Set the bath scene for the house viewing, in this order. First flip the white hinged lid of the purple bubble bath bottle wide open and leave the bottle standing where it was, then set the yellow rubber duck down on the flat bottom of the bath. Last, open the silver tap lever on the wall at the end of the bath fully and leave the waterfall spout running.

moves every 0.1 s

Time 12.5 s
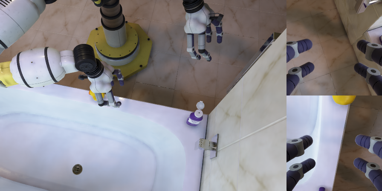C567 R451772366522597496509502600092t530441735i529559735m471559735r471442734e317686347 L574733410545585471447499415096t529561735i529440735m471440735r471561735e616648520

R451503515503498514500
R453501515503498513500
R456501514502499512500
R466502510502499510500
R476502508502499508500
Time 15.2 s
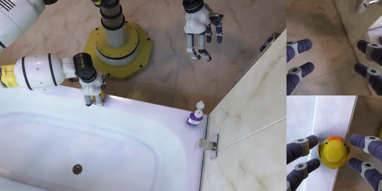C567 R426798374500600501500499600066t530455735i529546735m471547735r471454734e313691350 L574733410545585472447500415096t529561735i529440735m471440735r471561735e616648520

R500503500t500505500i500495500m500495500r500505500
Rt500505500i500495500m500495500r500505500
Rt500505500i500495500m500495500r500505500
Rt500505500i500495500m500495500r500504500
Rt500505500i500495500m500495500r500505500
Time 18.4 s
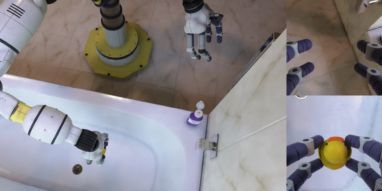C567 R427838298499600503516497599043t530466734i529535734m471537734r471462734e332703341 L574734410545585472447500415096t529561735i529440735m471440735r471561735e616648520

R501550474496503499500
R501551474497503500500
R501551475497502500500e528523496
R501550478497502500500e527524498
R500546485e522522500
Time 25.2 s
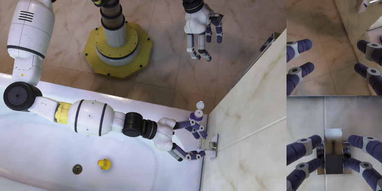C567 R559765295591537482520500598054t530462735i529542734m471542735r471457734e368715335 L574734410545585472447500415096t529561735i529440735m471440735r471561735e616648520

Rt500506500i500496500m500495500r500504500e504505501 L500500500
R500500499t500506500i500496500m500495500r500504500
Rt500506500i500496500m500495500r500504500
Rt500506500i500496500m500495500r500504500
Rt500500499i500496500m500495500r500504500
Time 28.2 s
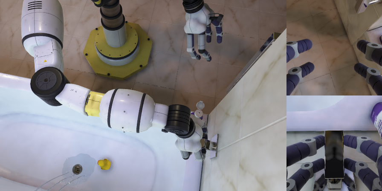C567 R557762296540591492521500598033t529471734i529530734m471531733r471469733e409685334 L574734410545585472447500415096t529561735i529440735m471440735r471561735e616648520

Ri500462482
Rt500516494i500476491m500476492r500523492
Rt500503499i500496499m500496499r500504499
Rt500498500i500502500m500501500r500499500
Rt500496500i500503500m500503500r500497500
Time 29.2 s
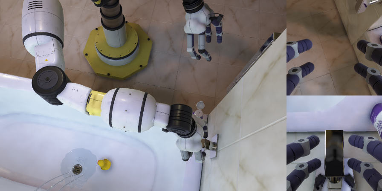C567 R556761296538592492520500598062t529456734i529544734m471544734r471456734e411684334 L574734410545585472447500415096t529561735i529440735m471440735r471561735e616648520

R494490501500500498500
R487481502499500496500
R480472504499500494500
R471470506499500493500
R462476508499500492500
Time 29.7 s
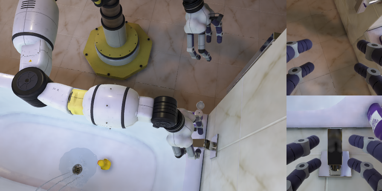C567 R548750297545588489521501598062t529456734i529544734m471544734r471456735e395682331 L574734410545585472447499415096t529561735i529440735m471440735r471561735e616648520

R455486510500499491500
R450495510500499491500e426506501
R450498510500499491500e427506505
R453498510500498492500e435507508
R459499509501498493500e444507510
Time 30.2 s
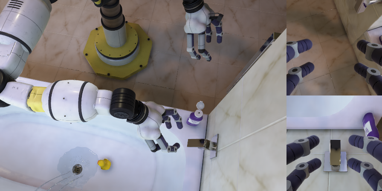C567 R523745303560579485521502598062t529456734i529544734m471544734r471456735e359684332 L574734410544585471447499415096t529561735i529440735m471440735r471561735e616649521

R471500506502499495500
R482499504501499497500
R491501502
hold
hold
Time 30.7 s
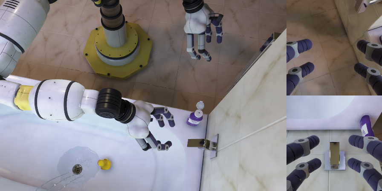C567 R516745304563576486521501598062t529456734i529544734m471544734r471456735e346685335 L574734410545585472447499415096t529561735i529440735m471440735r471561735e616648520

R500500500
hold
hold
hold
hold
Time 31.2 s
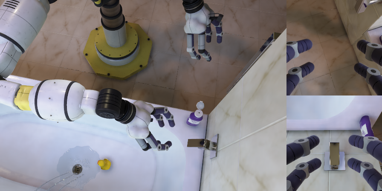C567 R516745304563576486521500598062t529456734i529544734m471544734r471456735e347685335 L574734410545585472447500415096t529561735i529440735m471440735r471561735e616648520

hold
hold
hold
hold
hold
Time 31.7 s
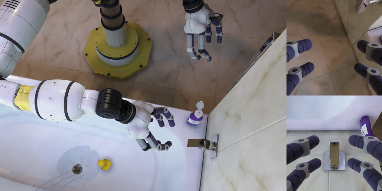C567 R516745304563576486521500598062t529456734i529544734m471544734r471456735e347685335 L574734410545585472447500415096t529561735i529440735m471440735r471561735e616648520

hold
hold
hold
hold
hold
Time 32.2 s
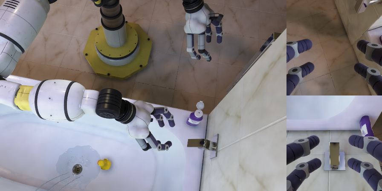C567 R516745304563576486521500598062t529456734i529544734m471544734r471456735e347685335 L574734410545585472447500415096t529561735i529440735m471440735r471561735e616648520

hold
hold
hold
hold
hold
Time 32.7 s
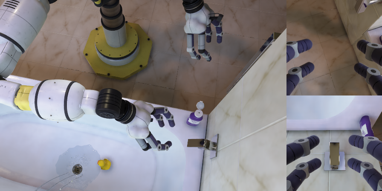C567 R516745304563576486521500598062t529456734i529544734m471544734r471456735e347685335 L574734410545585472447500415096t529561735i529440735m471440735r471561735e616648520

hold
hold
hold
hold
hold
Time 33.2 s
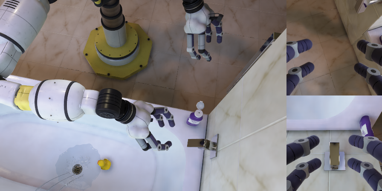C567 R516745304563576486521500598062t529456734i529544734m471544734r471456735e347685335 L574734410545585472447500415096t529561735i529440735m471440735r471561735e616648520

hold
hold
hold
hold
hold
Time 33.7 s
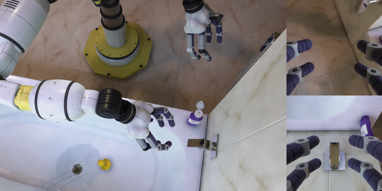C567 R516745304563576486521500598062t529456734i529544734m471544734r471456735e347685335 L574734410545585472447500415096t529561735i529440735m471440735r471561735e616648520

hold
hold
hold
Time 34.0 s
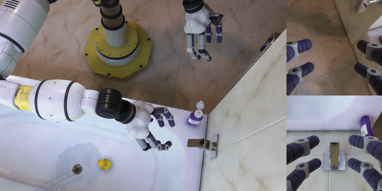C567 R516745304563576486521500598062t529456734i529544734m471544734r471456735e347685335 L574734410545585472447500415096t529561735i529440735m471440735r471561735e616648520

hold
hold
hold
hold
hold
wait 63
done
